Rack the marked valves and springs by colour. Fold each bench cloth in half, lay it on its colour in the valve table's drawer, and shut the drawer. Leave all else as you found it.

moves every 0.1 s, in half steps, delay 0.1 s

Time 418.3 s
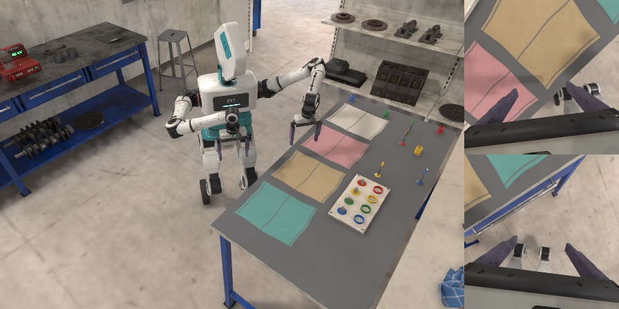C543 R498785554500600500402500480128e427742562 L592781576500600500402500481128e614708648

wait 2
L504498501
L510496503500498497500
L518492507498494496500
L524490509497494495500e502496520
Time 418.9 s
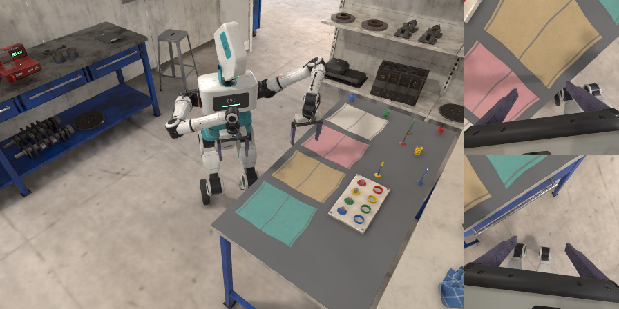C543 R498785554500600500402500480128e427742562 L594780576502600500402502479128e614708648

L529488511497492495500e501494524
L535484514495490493500e500494528
L540482518495490491500e502496533
L545482521495488491500e502498535
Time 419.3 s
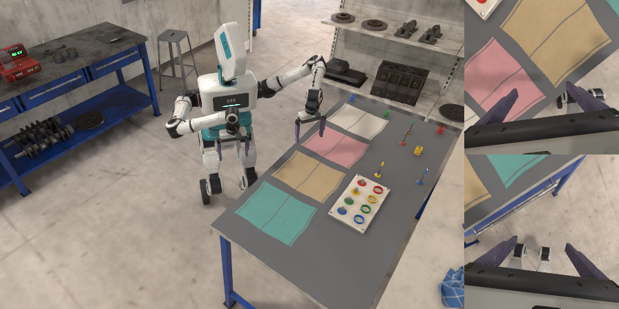C543 R498785554500600500402500480128e427742562 L601777579506600497404505473128e615707654

L548482524495486491500e502498538
L549480528495484491500e502500541
L551480532495484491500e503504544
L550482534494484492500e503508547
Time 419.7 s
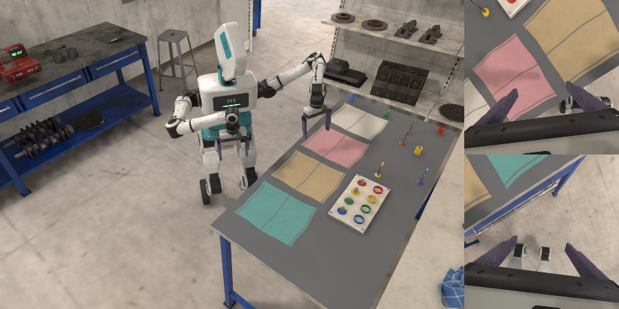C543 R498785554500600500402500480128e427742562 L613772586515599493409511460128e616708665

L552484535492482491500e503510547
L549486538492482491500e503514549
L546490538492482494500e504520545
L542494537492482494500e504524542
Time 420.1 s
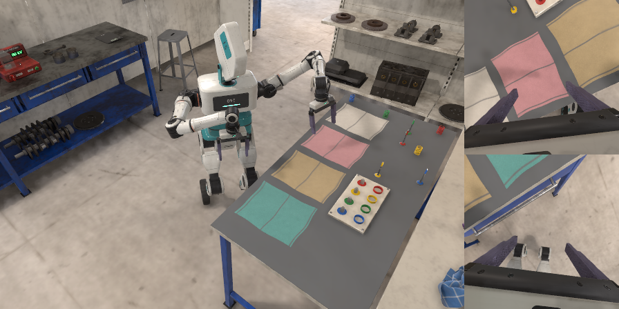C543 R498785554500600500402500480128e427742562 L624769594521597488416512448128e617712676

L540496536492482494500e504526542
L536500535493484496500e505530538
L531502531493484496500e505532535
L528506526493486496500e506536531
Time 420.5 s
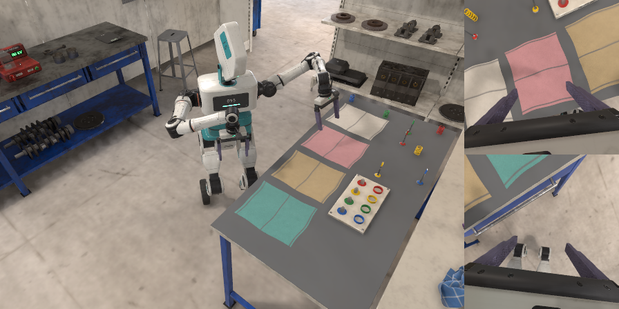C543 R498785554500600500402500480128e427742562 L632769601526595485423511436128e618719686

L522508521493488496500e508542525
L517510517493488496500e507542519
L514510512493490496500e507540516
L511508506491490498500e509542508
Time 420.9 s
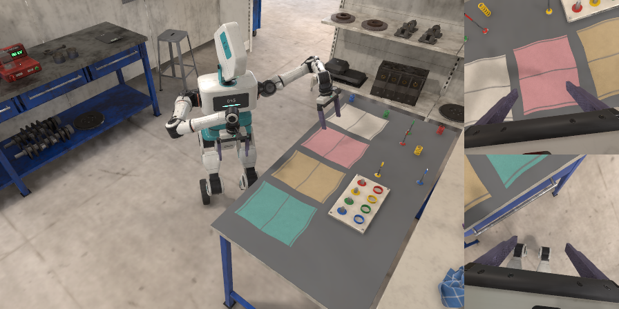C543 R498785554500600500402500480128e427742562 L636771605529594481429508430128e620728691

L506508499491492498500e510542503
L504508495493494496500e510540498
L501504493493496496500e508536496
L499502489493496496500e509534492
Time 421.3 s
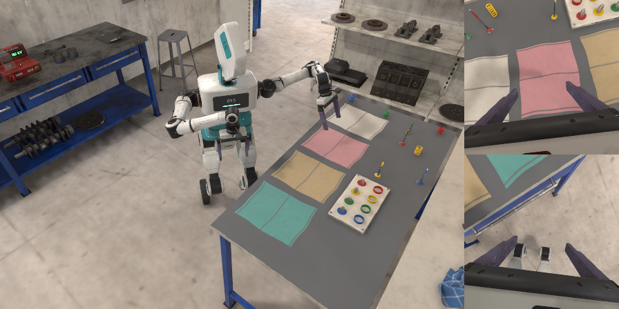C543 R498785554500600500402500480128e427742562 L637772605532592477433505426128e621735691

L499498486491496495500e509532489
L496496483492498494500e509528486
L496494483494498495500e509522486
L496494483494500495500e507518485
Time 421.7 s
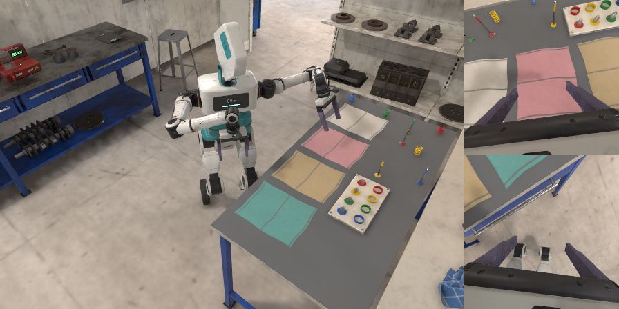C543 R498785554500600500402500480128e427742562 L636772601536589472435502424128e623742689

L496490483492500494500e506516487
L496490483492500494500e506514487
L497490485494500495500e506512487
L496488486494500495500e504508485
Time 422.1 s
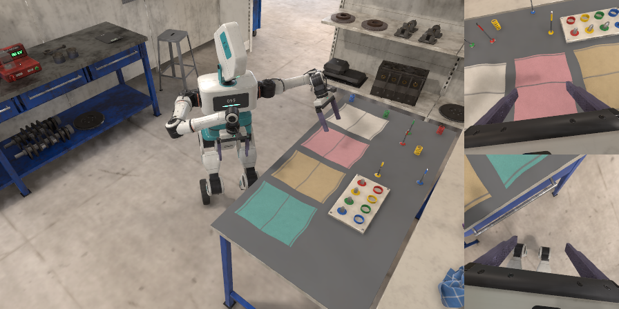C543 R498785554500600500402500480128e427742562 L635769597540585467435501424128e625746685

L496490489495498496500e505504488
L498490490495498496500e505504491
L498492490495500496500
L498494493
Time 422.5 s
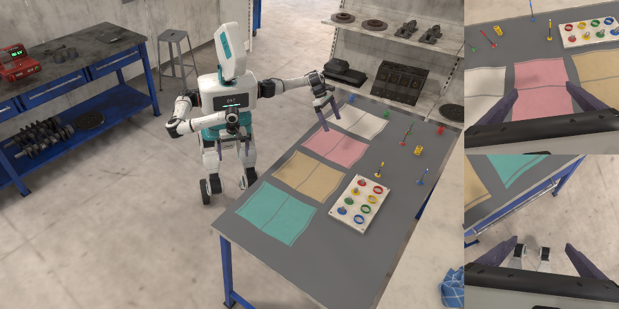C543 R498785554500600500402500480128e427742562 L634767595543583464436500424128e625747683

L498496496500500497500
hold
hold
hold
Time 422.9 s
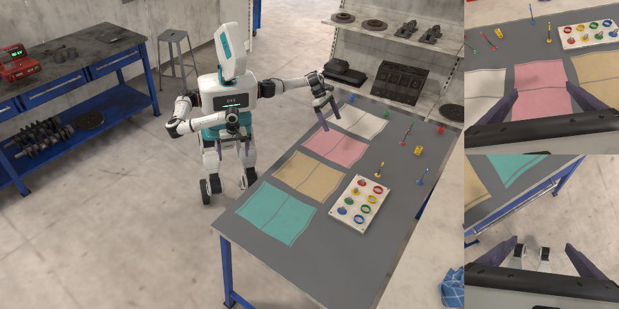C543 R498785554500600500402500480128e427742562 L634767594544582464436501423128e625747682

B500500502
B500500509
B501500518
B502500527
L502500501 B502500536
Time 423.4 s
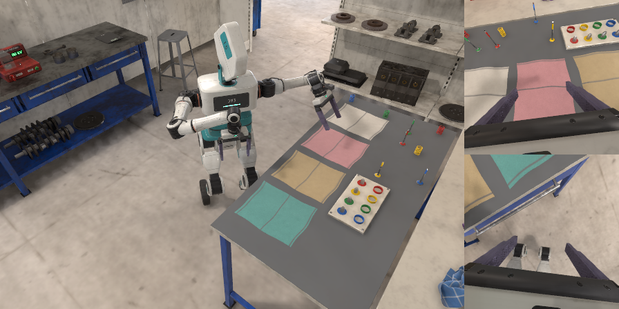C543 R502785554500600500403500476128e432742559 L637767600546582465439501421128e624747689

R502500501 B502500544
B502500550
L502500501 B503500557
R501500498 B503500563
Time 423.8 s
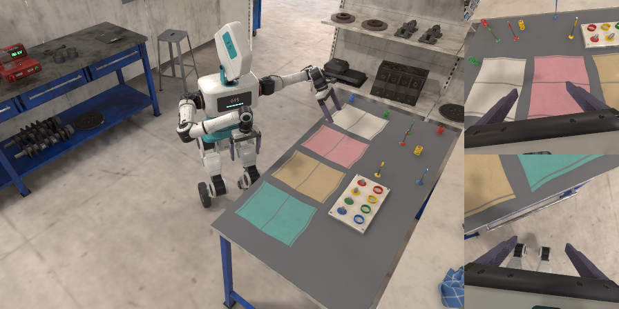C543 R515785556500600500406500465128e444742553 L644767617549582471448501414128e621747703

B503500569
R502500501 L499500502 B503501573
B504501576
B504500578
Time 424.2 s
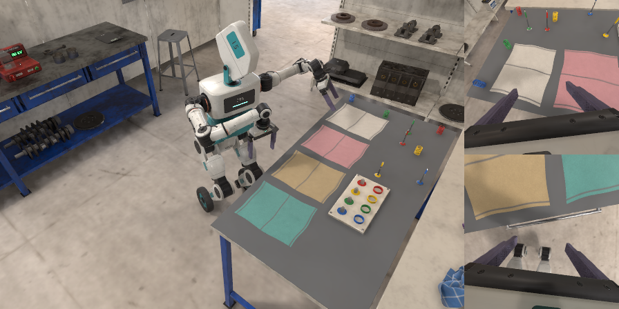C543 R538785562500600500416500446128e469742545 L650767650554582482467501405128e610747728

B504500580
B504500580
L502500501 B504500579
B503500578
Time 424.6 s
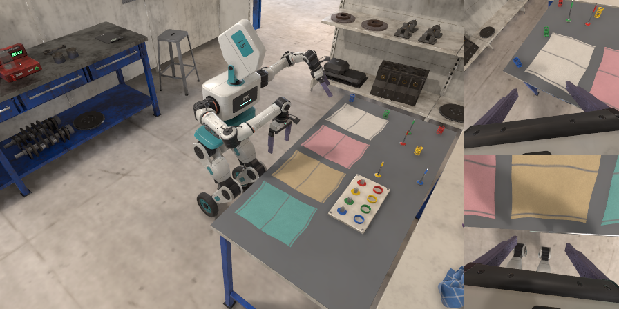C543 R564785578500600500434500425128e507742542 L649767692557582497494501400128e585747760

B503501575
B503501571
B503500567
B503500561
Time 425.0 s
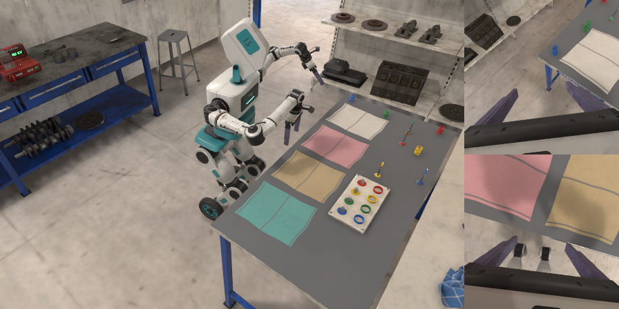C543 R582785596500600500452500412128e533742548 L638767727556582510517501401128e562747778

B503500555
B503500548
L501500498 B502500541
R498500499 B501500532
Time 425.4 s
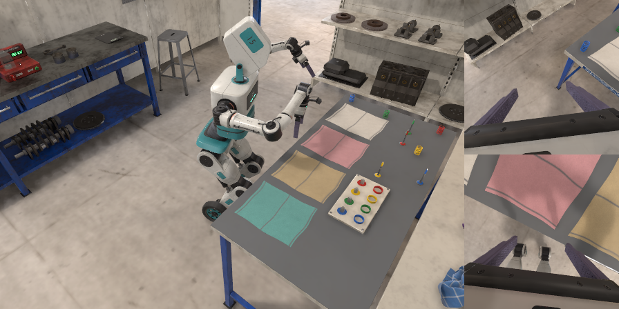C543 R592785611500600500467500406128e551742555 L626767749554582519533501406128e544747787

B501500524
R500500497 B501500515
L503500497 B501500507
B506500501
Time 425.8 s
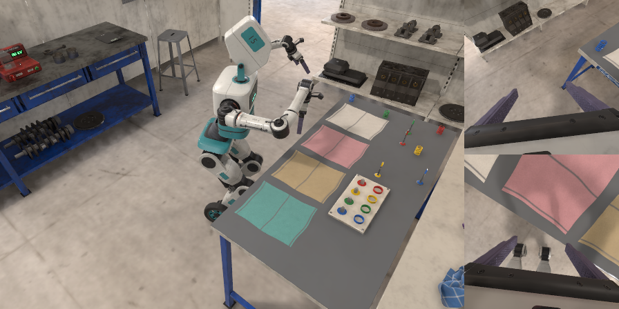C543 R595785617500600500474500404128e556742558 L621767757552582523539501408128e538747789

B517500500
B531500500
B543500501
B552500501
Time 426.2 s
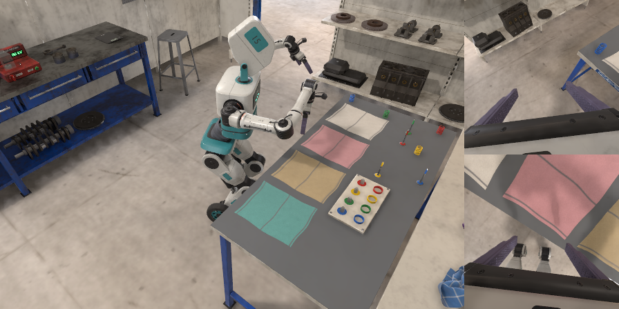C543 R604785614500600500474500404128e568742554 L630766754553582523539501408128e550747786

B558500501
B561500501
B560500501
B557500501
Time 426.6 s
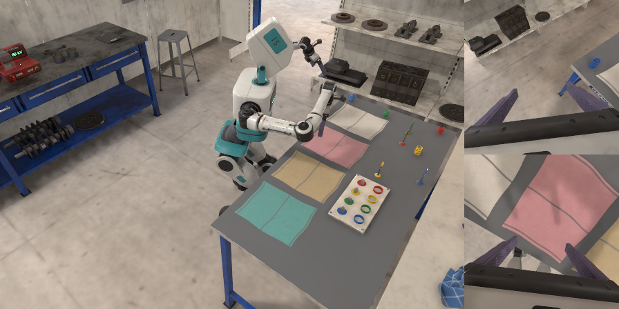C543 R630785608500600500474500403128e594742547 L655767748552582523539501408128e575747779

B550500501
B541500501
B530500501
R497498500 B517500500
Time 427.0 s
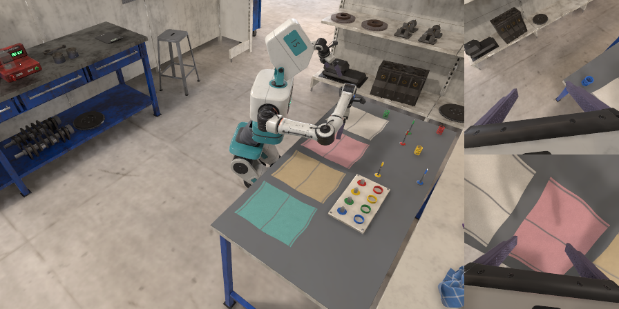C543 R649785603500600500474500403128e610742543 L673767743552582523540501408128e591747774

hold
hold
hold
hold
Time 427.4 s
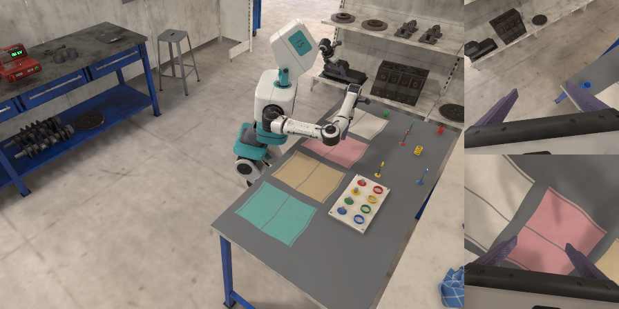C543 R652785602500600500474500403128e613742542 L677766742552582523540501408128e595747773

hold
hold
L503504487500504500494
L510508472500508500482
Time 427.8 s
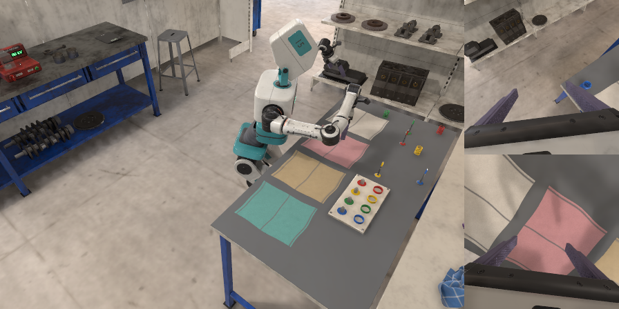C543 R652785602500600500474500403128e614742542 L677767742552582523539501408128e595747773

L516514456500512500500
L520520441500516500481
L522520433500520500500
L525520430500522500487
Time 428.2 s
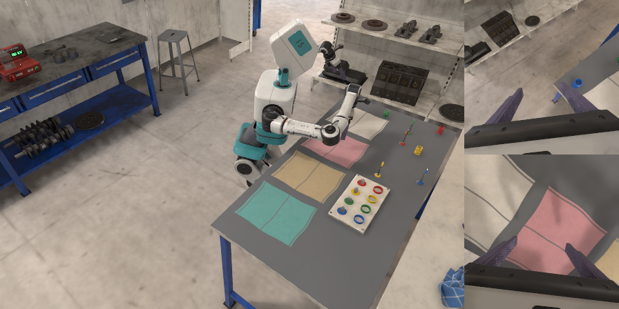C543 R652785602500600500474500403128e614742542 L680769733554582519531501405097e600746772

L525518430498522499500
L523518428498520499487
L523520428500520500500
L525524430500520500493
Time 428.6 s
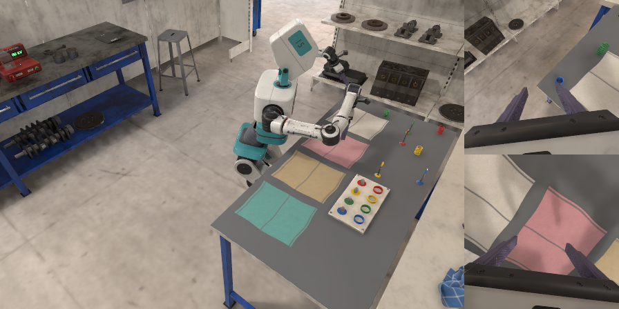C543 R652785602500600500474500403128e614742542 L686774715557582509514501401071e611747768

L519534443498516499500
L512542461497510500500
L505540481500506500500
L501532496
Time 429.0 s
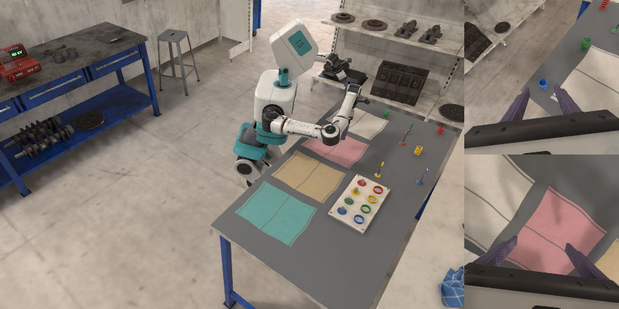C543 R652785602500600500474500403128e614742542 L690782704557582502504500400064e616749765

L500518500
hold
hold
hold
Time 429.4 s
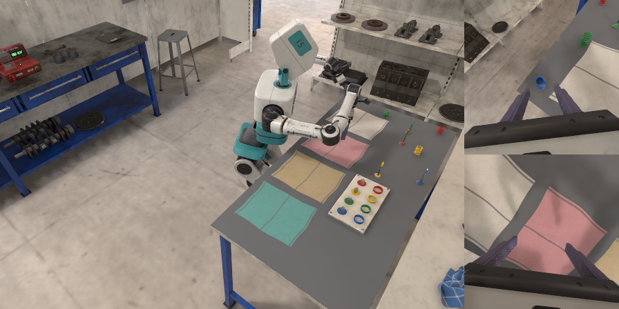C543 R652785602500600500474500403128e614742542 L690786704557582502503501400064e615749766

hold
L507508501500500500503
L514520502500500500493
L519530503
L522534502499500502489
L523534504
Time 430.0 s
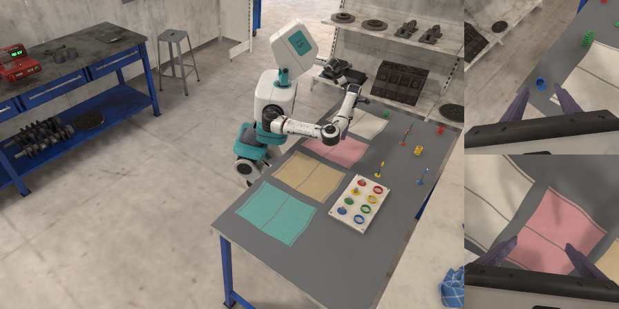C543 R652785602500600500474500403128e614742542 L693790704557582502503501400061e616750765

L523532504498500499500
L522528502500500497497
L519522503
L510512501500500500500
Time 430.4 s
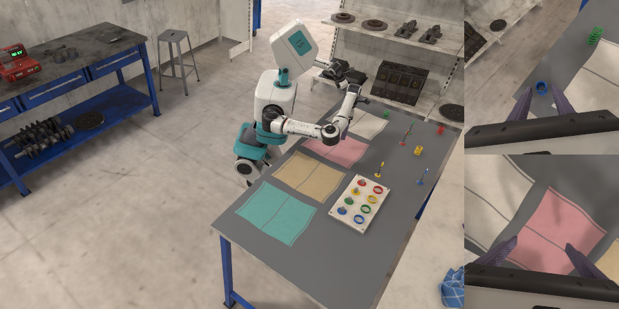C543 R652785602500600500474500403128e614742542 L698797705557582502503500400050e616752765

hold
hold
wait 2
L502500501500500500492
hold
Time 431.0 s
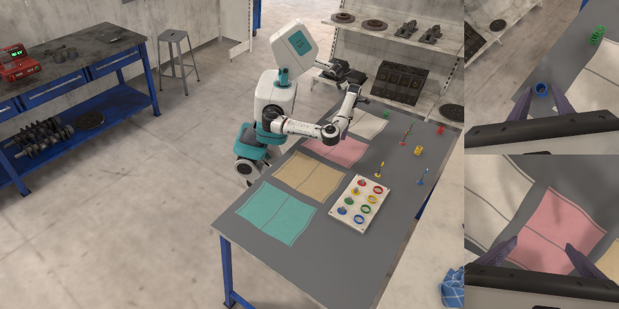C543 R653785602500600500474500403128e614742542 L699798705557582502503500400050e617752765

hold
hold
hold
L500500500500500500492
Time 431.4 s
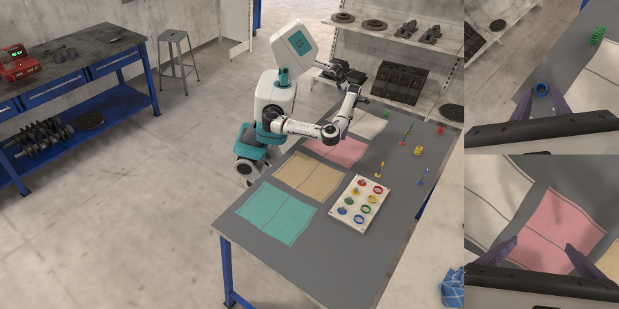C543 R653785602500600500474500403128e614742542 L699798705557582502503500400042e617752765

hold
L500500500500500500492
hold
L500500500500500500492
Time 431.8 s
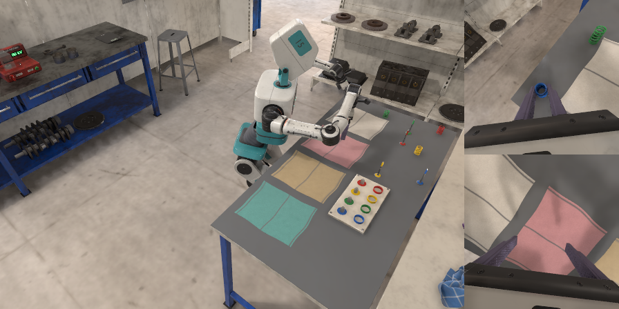C543 R652785602500600500474500403128e614742542 L699798705557582502503500400029e617752765

hold
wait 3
L500488500
L500472500
L500452500e507486498
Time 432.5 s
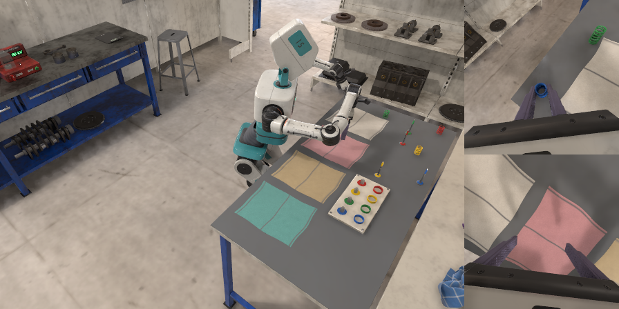C543 R653785602500600500474500403128e614742542 L699796705557582502503500400028e617752765

L502436501e511482496
L502426501
L502422501
L502422501
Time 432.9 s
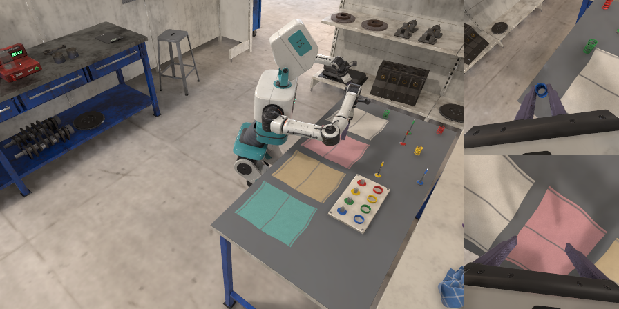C543 R652785602500600500474500403128e614742542 L699784705557582502503500400028e619749764

L500428500
L498448499
L500468500
L500484500
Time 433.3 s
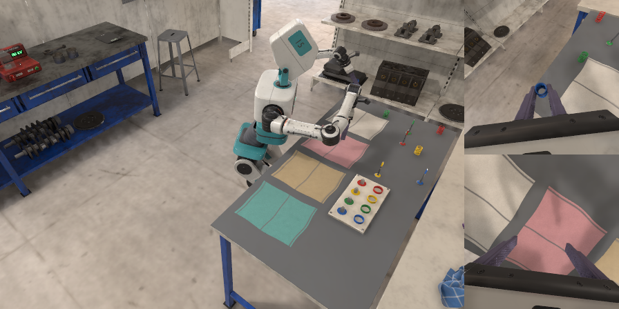C543 R652785602500600500474500403128e614742542 L699768705557582502503500400028e623746761

hold
hold
hold
B499500498
B499500492
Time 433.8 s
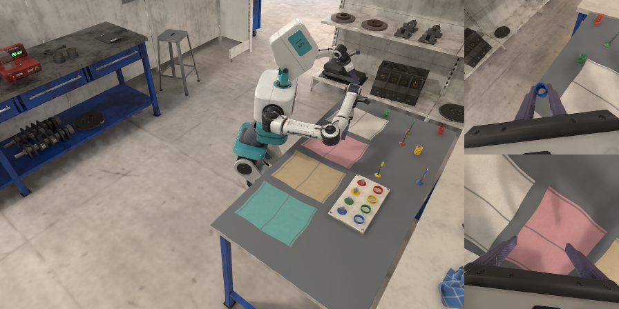C543 R652785602500600500474500403128e613742542 L699767705557582502503500400029e624746760

B500500482
B500500473
L503500497 B500500464
R498500499 B500500456
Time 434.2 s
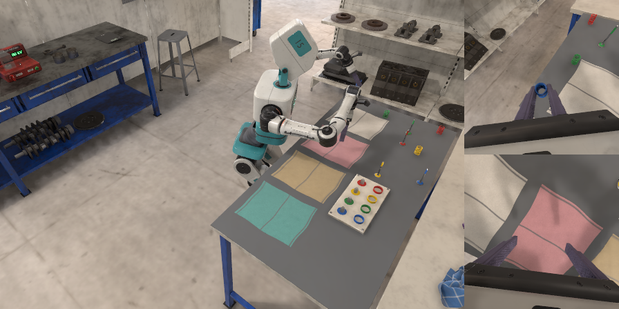C543 R650785595500600500468500405128e605742538 L703767696557582498497500400029e633746754

B500500449
B500500442
B500500436
R498500499 L500500497 B500500431
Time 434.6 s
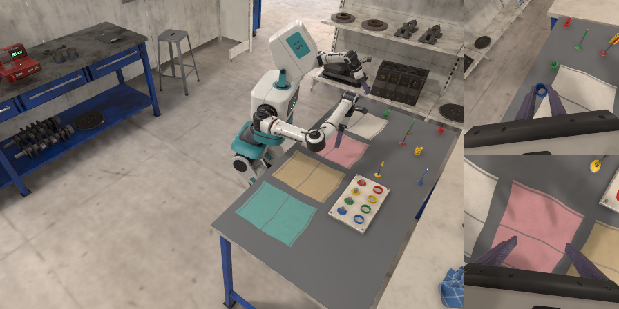C543 R642785582500600500455500411128e591742531 L709767674556582490483500402029e646746743

B500500427
B500500423
B500500421
B500500420
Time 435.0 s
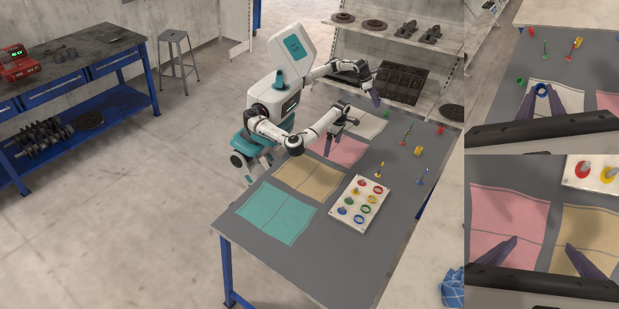C543 R626785563500600500436500423128e565742525 L712767637553582478461500408029e666746719

B500500421
B500500422
L500498500 B500500424
B500500427
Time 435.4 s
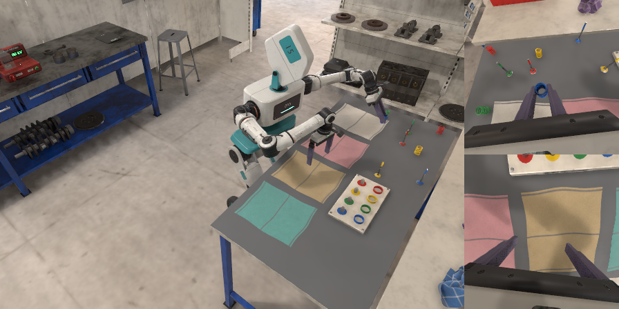C543 R604785547500600500419500441128e536742525 L706767598546582466440500420029e681746688

B500500432
B500500438
B500500444
B500500450
